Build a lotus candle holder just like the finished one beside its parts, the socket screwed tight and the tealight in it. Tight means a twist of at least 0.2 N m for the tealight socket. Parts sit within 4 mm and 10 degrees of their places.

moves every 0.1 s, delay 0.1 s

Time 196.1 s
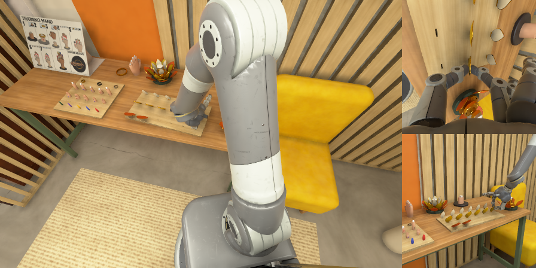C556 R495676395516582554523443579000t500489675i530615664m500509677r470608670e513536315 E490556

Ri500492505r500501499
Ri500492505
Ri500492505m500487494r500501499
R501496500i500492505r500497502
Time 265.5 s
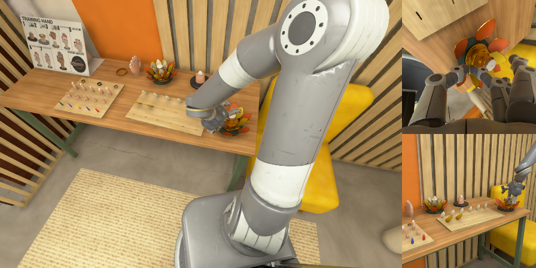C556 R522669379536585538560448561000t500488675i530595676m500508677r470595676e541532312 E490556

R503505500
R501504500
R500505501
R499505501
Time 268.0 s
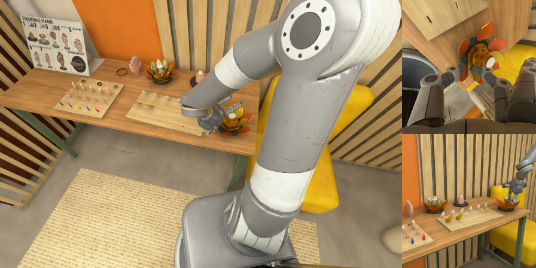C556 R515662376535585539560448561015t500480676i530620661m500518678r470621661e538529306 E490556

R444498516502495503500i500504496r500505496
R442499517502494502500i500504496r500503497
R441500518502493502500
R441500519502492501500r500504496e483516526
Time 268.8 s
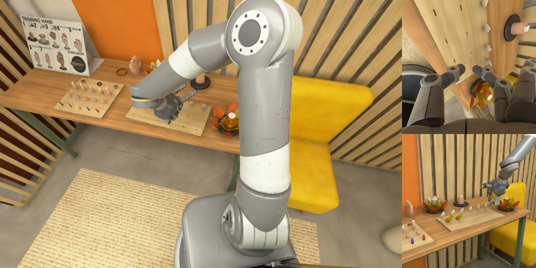C556 R464660391522584549548447570015t500480676i530621660m500518678r470619662e520544329 E490556

R442501520501490498500r500503497
R442502519501489497500r500503497e467525516
R444503520501489497500r500503497
R450505520500490497500
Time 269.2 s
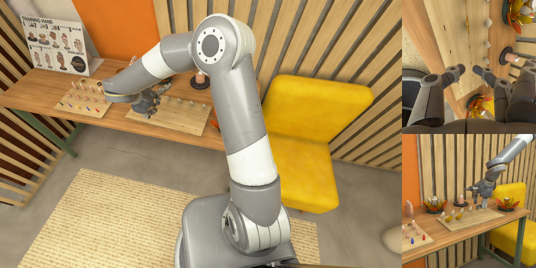C556 R438660400518583552534445576015t500479676i530621660m500518678r470617664e504556337 E490556

R464508517500492497500r500505496
R479511514501494498500
R493511511
R501510508r500505496
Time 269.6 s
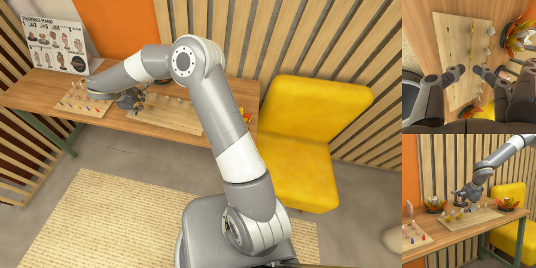C556 R424664407517583553523444579015t500479676i530621660m500518678r470620662e495564340 E490556

R502507504r500505496
hold
hold
hold
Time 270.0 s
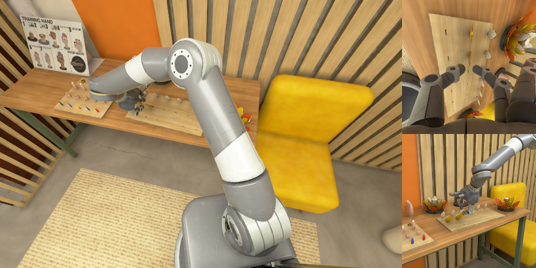C556 R424666408516583554523444579015t500479676i530621660m500518678r470624658e496565340 E490556

hold
R503508505
R505515511500499501500
R506519513
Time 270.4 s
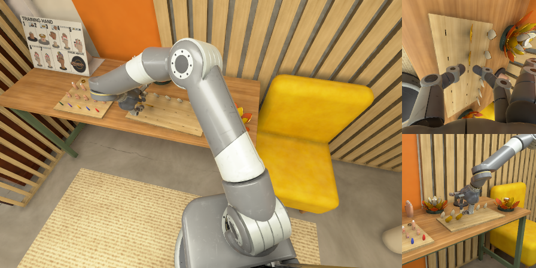C556 R425668410516583554523444579015t500479676i530621660m500518678r470625657e496566342 E490556

R505518512t500504500i500503497m500496500e504510509
R503517511501500501500t500505500m500495500
R503515509m500495500
R502508505t500505500m500495500
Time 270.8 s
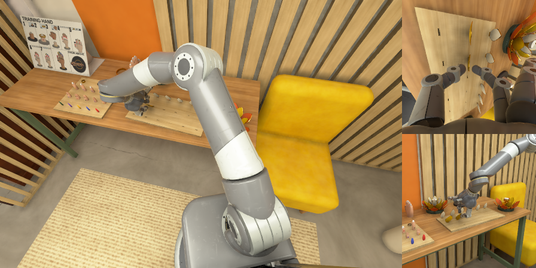C556 R427676415514583554524444579009t500483676i530621661m500515678r470625657e496572345 E490556

R500503501t500505500m500495500
Rm500495500
Rt500505500m500495500
Rt500501500m500497499
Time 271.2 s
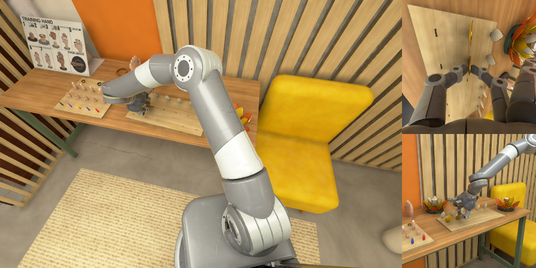C556 R427677416514583555524444579000t500487676i530620661m500510679r470625657e496572345 E490556

Rt500504498i500502498m500492496r500497503
R501500500t500507496i500498501m500487493r500493506
R502491500499500500500t500509496i500494504m500486493r500493506
R505483499498501499500t500509496i500494505m500486494r500492506
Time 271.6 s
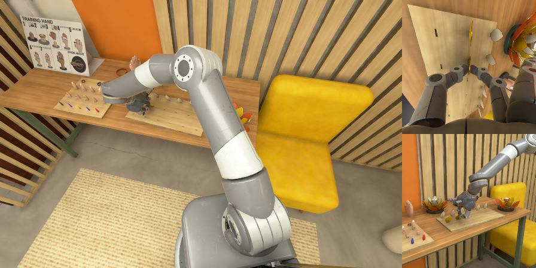C556 R427676416514583554524444579000t500488675i530616664m500508678r470621661e497571345 E490556

R521482496493507498500i500496503r500492506
R537485494488512498500i500498501r500492506
R549489492486516498500i500498501r500492505e524490502
R554491491487520497500i500497502r500492505e524492502
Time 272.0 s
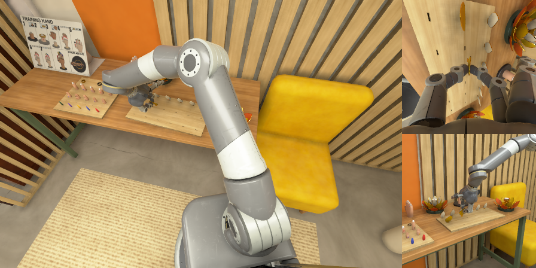C556 R439668414522588542532453582000t500488675i530609669m500508678r470612667e504566345 E490556

R556493490488522497500i500495503r500492505
R556494490490524497500r500492505
R557495489493527496500
R557496489496529496500t500509496i500497501e519492499
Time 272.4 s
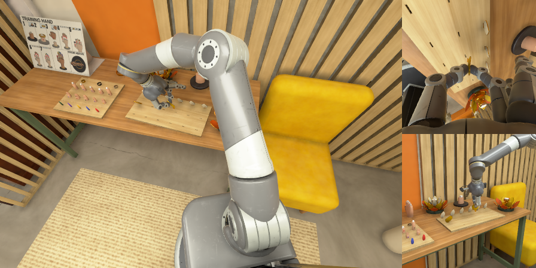C556 R463665409536592518558464573000t500488675i530605672m500508678r470602673e513562345 E490556

R557496489499530495500e520491498
R558497489502531494500i500497502e519491496
R556497489505533494500i500495502e519489494
R556498489507534493500e518489493
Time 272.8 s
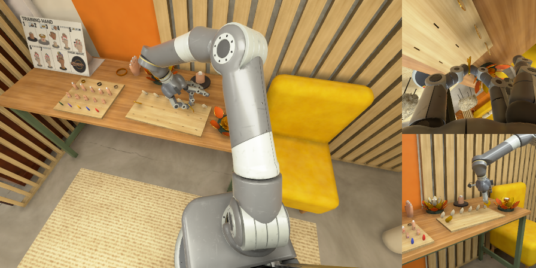C556 R488663404545589500582459539000t500488675i530602673m500508678r470600675e523557343 E490556

R554498489509534493500i500498501e517489493
R549501490510532493500i500497501e516491493
R540506492509525494500
R529512493506517495500
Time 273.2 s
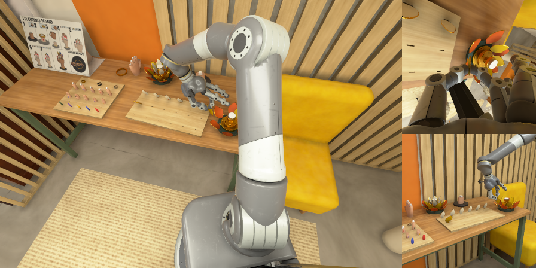C556 R511662399550586488585449490000t500488675i530597676m500508678r470600675e530554341 E490556

R517514496503509497500
R509514498
R504509499
R501504499
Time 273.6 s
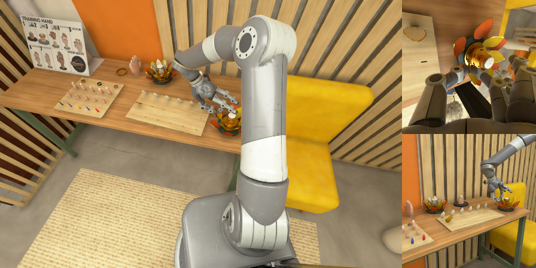C556 R518667397551585486582447478000t500488675i530595676m500508678r470600675e532555342 E490556

hold
hold
hold
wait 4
R499503501500498499500
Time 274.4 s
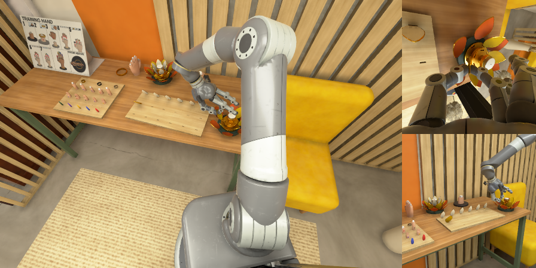C556 R518668397552585486582447478000t500488675i530595676m500508678r470600675e532555342 E490556

R498504501500496498500
R498505499
R501504498
R502504498501499500500
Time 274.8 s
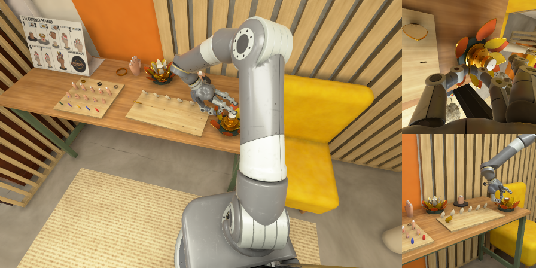C556 R518669397553584488582445481000t500488675i530595676m500508678r470600675e531556342 E490556

R502505498
R501505499500500500500
R501505500
R500504501
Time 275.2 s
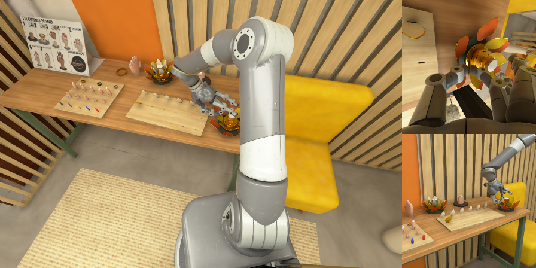C556 R518671397554584489582445482000t500488675i530595676m500508678r470600675e531556342 E490556

R500503500
R500503500
hold
hold
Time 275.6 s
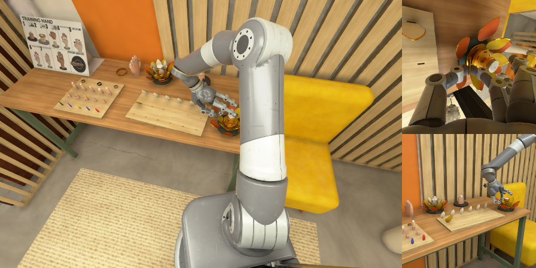C556 R518672397554584489582445482000t500488675i530595676m500508678r470600675e531556343 E490556

hold
R500500500t500505498m500493497
Rt500501500m500499500
R500500500t500498500m500501500
Rt500497500m500502500
Rt500496499m500503499
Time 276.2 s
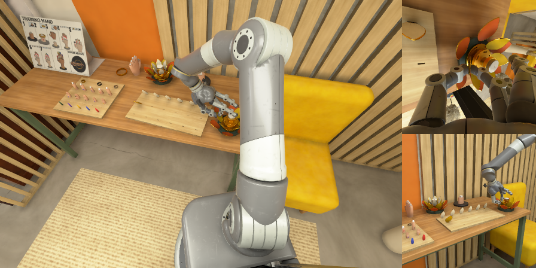C556 R518671397554584489582445482000t500487676i530595676m500510678r470600675e531556343 E490556

Rt500493500i500509496m500508500r500507496
Ri500517491r500514491
Ri500517490r500514491
R499500500i500516489r500513491
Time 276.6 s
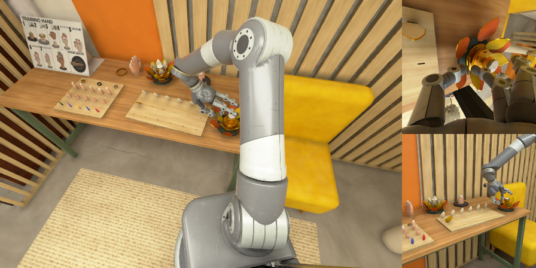C556 R518671397554584489582445482013t500481676i530606671m500517678r470608670e531556343 E490556

R495493501i500515489r500513490
R490485502r500510492
R485481503i500507494e496493494
R480481503502498501500r500503497
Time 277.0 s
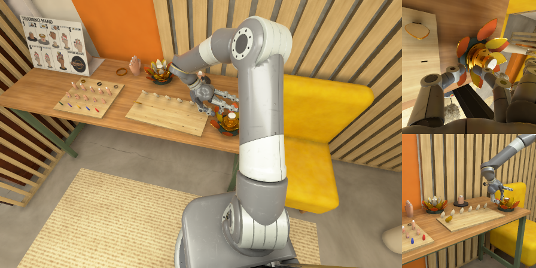C556 R515666398553584489582445481015t500479676i530623659m500518678r470623659e529554341 E490556

R468486504505494504500
R455491504507490507500
R446496505508486508500r500503497e492493492
R444498506508484508500e491496495
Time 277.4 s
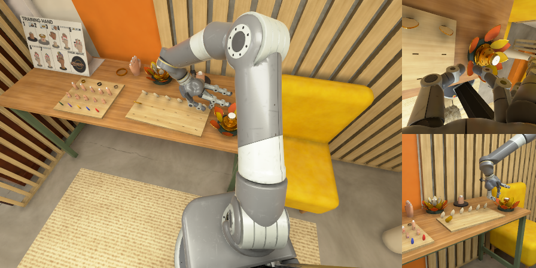C556 R498661400548588502587453487015t500479676i530624657m500518678r470621660e525551338 E490556

R443499505507482507500e487497496
R441499505506481506500e484499497
R441500506506479504500e481502499
R442501506505478502500r500504496e479505500
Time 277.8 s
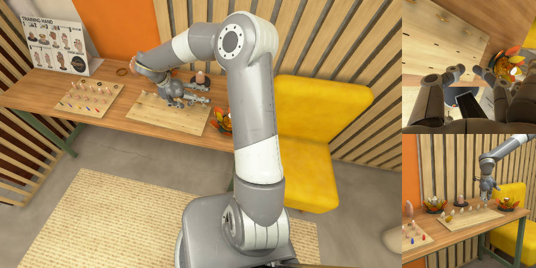C556 R472660403536591522592462508015t500479676i530624657m500518678r470622660e518552338 E490556

R442501506504476500500e477508501
R442501507504475498500e474510501
R442501507503474496500r500503497e471512501
R442502507502473494500e469514501
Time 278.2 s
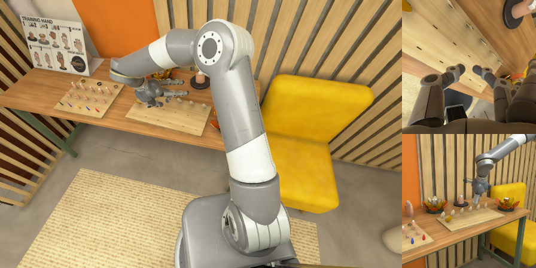C556 R446659405526589538582459539015t500479676i530624657m500518678r470622660e505557339 E490556

R442503507502471492500e466518501
R442503508501470490500
R445504508500470488500r500503497
R451506509500472488500
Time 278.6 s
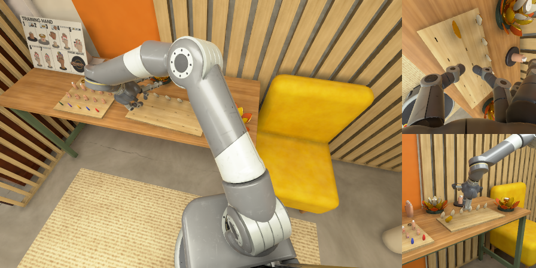C556 R420660409519585549551449569015t500479676i530624657m500518678r470621660e489567338 E490556

R466509510501479491500
R482511510501487494500r500503497
R494512509501494497500
R500511507
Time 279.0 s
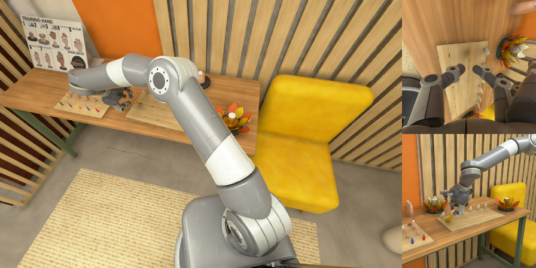C556 R407663413516583554524444579015t500479676i530624657m500518678r470619662e481575338 E490556

R502507505r500503497
hold
Rr500503497
Rr500503497
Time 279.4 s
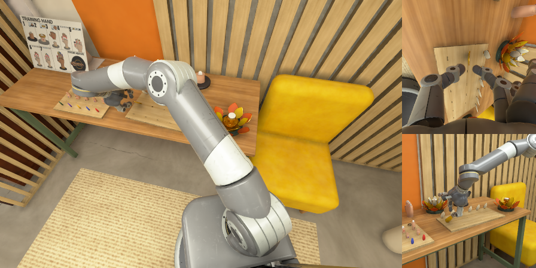C556 R407666414516582554523443579015t500479676i530624657m500518678r470617663e481576339 E490556

R500502501
R502508505
R504515509
R505519511r500506495
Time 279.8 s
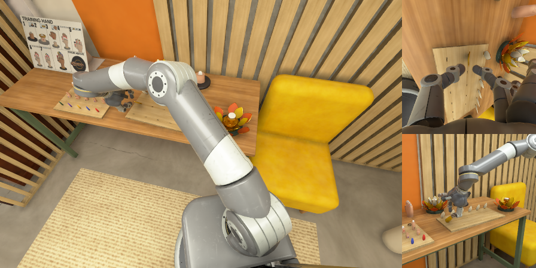C556 R408669416516582554524443579015t500479676i530624657m500518678r470616665e481578340 E490556

R504519511t500504500m500495500r500509492e503512508
R503516511t500505500
R503514509m500494500
R502509505t500505500m500494500
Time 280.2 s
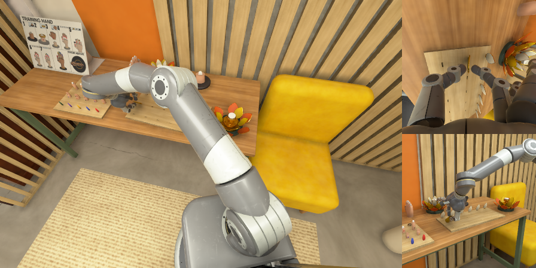C556 R409676421516583554523444579007t500483676i530624657m500514678r470619662e481584343 E490556

Rt500505500m500494500
Rt500505500m500495500
Rt500505500
Rt500502499m500495498
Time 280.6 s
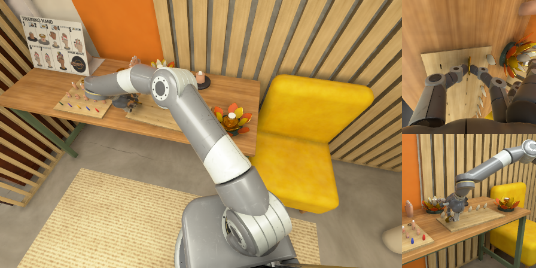C556 R410677421516582554524443579000t500487676i530624657m500510679r470620662e481584343 E490556

Rt500505497i500496504m500490495r500502498
R500499500t500508496i500493506m500484492r500498502
R502491500500501500500i500493506r500494504
R507482499500504500500t500509496i500492506m500485493r500493505
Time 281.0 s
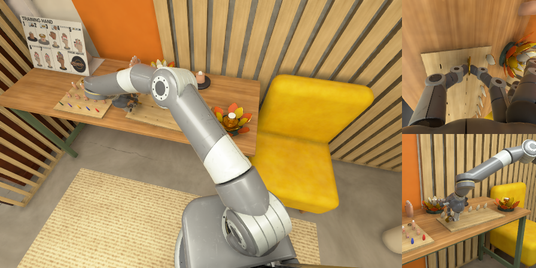C556 R410675421516582554524443579000t500488675i530619662m500508678r470616664e481583343 E490556

R522480498500515500500i500492506r500493505
R538483498500526500500i500492506r500492505
R549485497499532500500i500492505r500492505
R556485497499536500500i500492505r500493504e509493502
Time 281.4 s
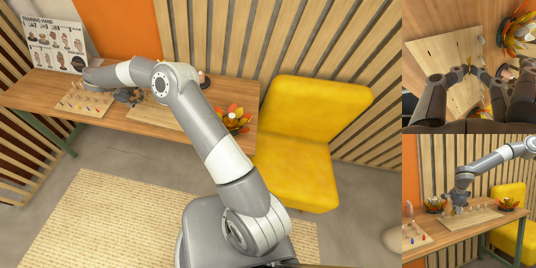C556 R425666420533583546549444566000t500488675i530610669m500508678r470607671e483578341 E490556

R558486498499537500500i500492505r500493504e511496505
R558489497499536500500i500492505r500494503e511496505
R558490497499536499500e513498506
R559490497499537499500i500496502r500496502e516500508
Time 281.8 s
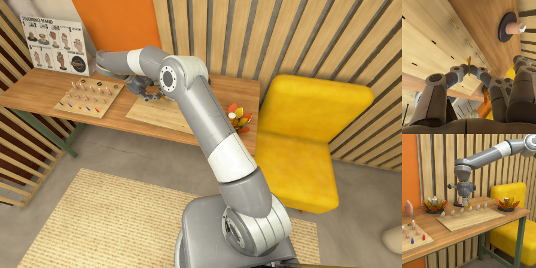C556 R451660419551584522578445531000t500488675i530601674m500508678r470600674e489575344 E490556

R560491498499537499500e519500510
R561492498499536499500r500497501
R561494497499537500500i500498500
R562495497499537500500
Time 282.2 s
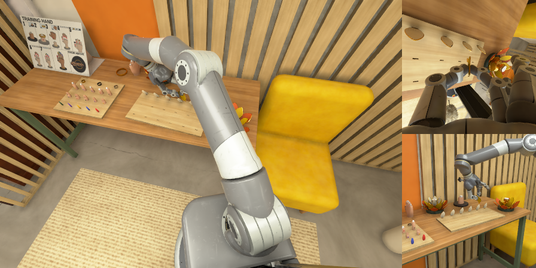C556 R477656417554584491583446485000t500488675i530598675m500508678r470596676e500575349 E490556

R562497497499537500500i500497501r500498501
R562499497499537500500e539501511
R563501497499537500500e543502510
R564504496499537500500e545502508
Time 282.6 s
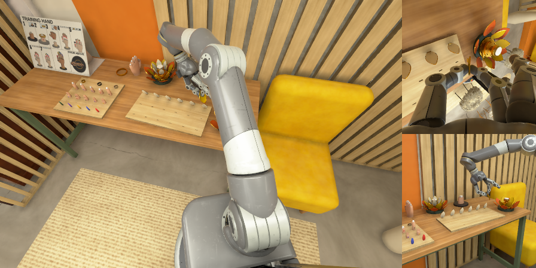C556 R504655415540584464562446443000t500488675i530595676m500508678r470594677e517575353 E490556

R561510495500536500500
R557515495500533500500
R543520494500525500500
R528523493500517500500
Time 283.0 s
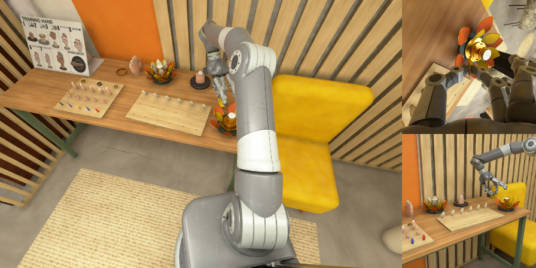C556 R528661413518584449528446420000t500488675i530595676m500508678r470594677e536576355 E490556

R513521493500508500500
R505517494
R501509496
R500503499
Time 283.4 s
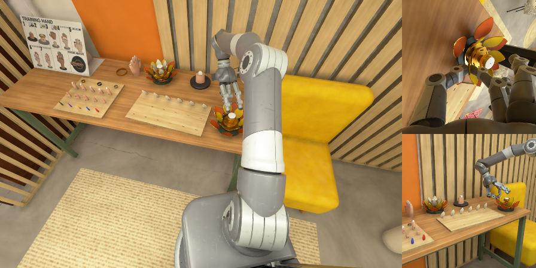C556 R531668410514584448522446419000t500488675i530595676m500508678r470594677e540577356 E490556

R500501500500500500500
hold
hold
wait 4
R500502501499501499500
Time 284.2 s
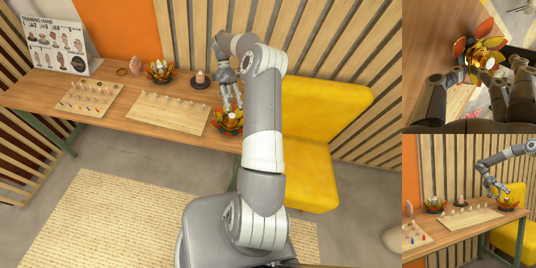C556 R531668410514584448522446419000t500488675i530595676m500508678r470594677e540577356 E490556

R500504502
R500506500
R500505498
R499504497
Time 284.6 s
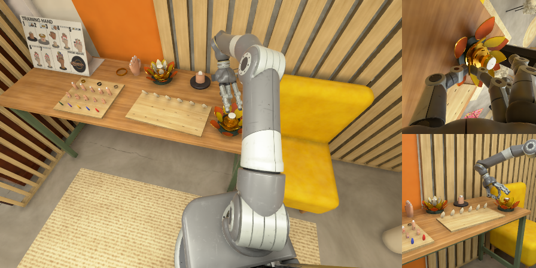C556 R531669411514584447521445419000t500488675i530595676m500508678r470594677e540578356 E490556

R499505498e504500500
R500505499
R501505499
R500504499
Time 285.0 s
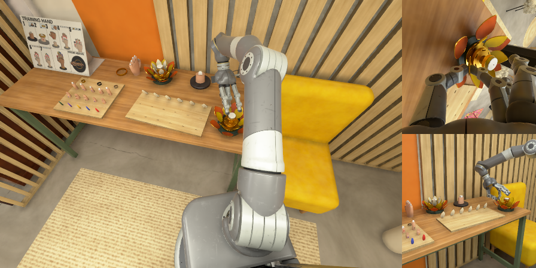C556 R531671410514584447521445419000t500488675i530595676m500508678r470594677e541579356 E490556

R500504500
hold
hold
hold
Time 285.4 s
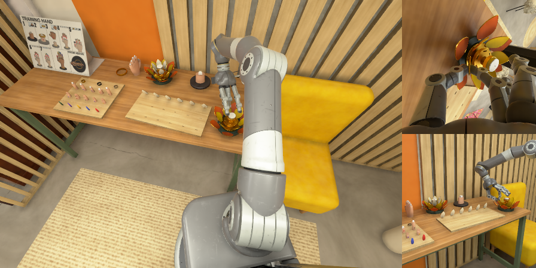C556 R531672410514584447521445419000t500488675i530595676m500508678r470594677e541579357 E490556

Rt500504498m500493497
R500500500t500501500m500499500
Rt500498500m500501500
Rt500497500m500503500
Rt500496500m500503500
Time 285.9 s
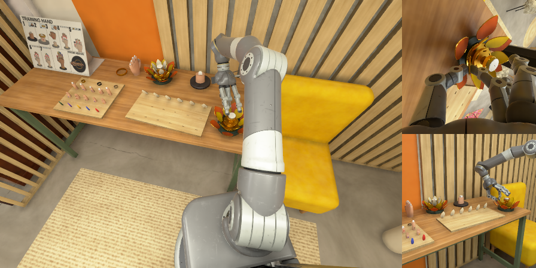C556 R531671410514584447521445419000t500486676i530595676m500510678r470594677e541579357 E490556

Rt500492500i500508496m500509500r500509496
Rt500494500i500519490r500517491
Rt500496500i500520488m500506500r500523486
R500500501t500499500i500516489r500520486
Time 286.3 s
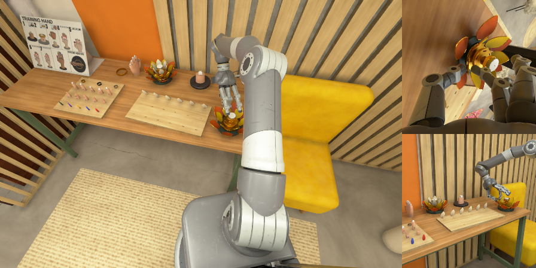C556 R531671410514584447521445419014t500480676i530608670m500517678r470605671e541579357 E490556

R498492505
R496484510i500507494r500508493
R495480513500496500500
R493481512500490500500r500503497
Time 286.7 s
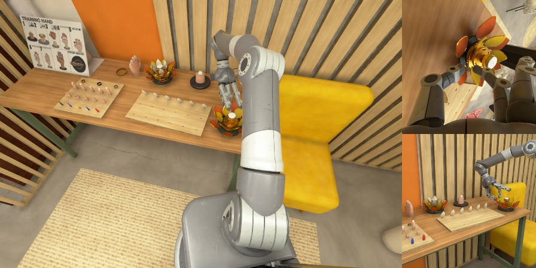C556 R530666413515584447521445419016t500479676i530614666m500518678r470622659e537580357 E490556

R488486506501479500500i500506495
R484491501502468501500
R482495497502463501500e489470485
R482496496502461502500i500506495e495467482
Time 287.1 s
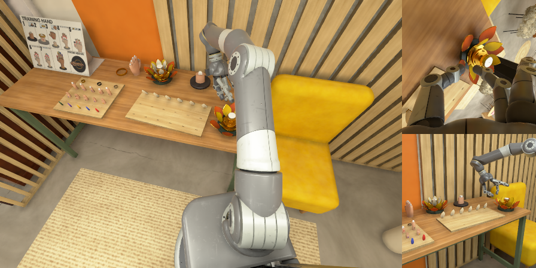C556 R525660416532585458551447432016t500479676i530616665m500518678r470624657e531572354 E490556

R483497496502460502500e498466479
R483497495502461503500
R483498495502461503500i500505496
R484498495501461503500i500505496
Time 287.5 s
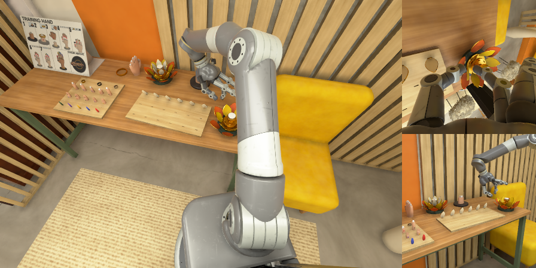C556 R518659414547587485583451473016t500479676i530619662m500518678r470624657e530559345 E490556

R484498494500461503500i500505496e511473476
R485498495500461504500i500504496
R486498495500461504500
R486498495499461503500
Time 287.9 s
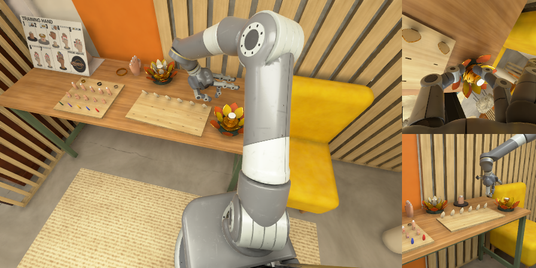C556 R511658413543589513585455527016t500479676i530622659m500519678r470624657e535548335 E490556

R486500496498461503500i500504496e519483479
R487501497498462503500i500503497e522487481
R488501498498463503500e522489483
R488503498498465503500e522493488
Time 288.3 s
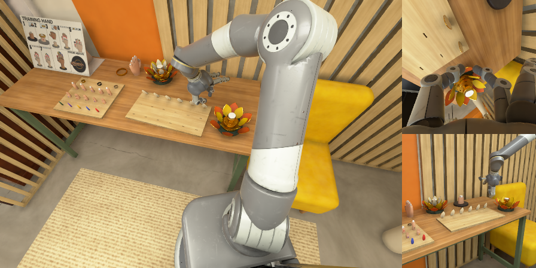C556 R504657411525591532555459573016t500479676i530621660m500519678r470624657e543542327 E490556

R492507501498474502500i500503497e518499495
R497511504498484501500
R500513505499492501500
R501513505i500503497
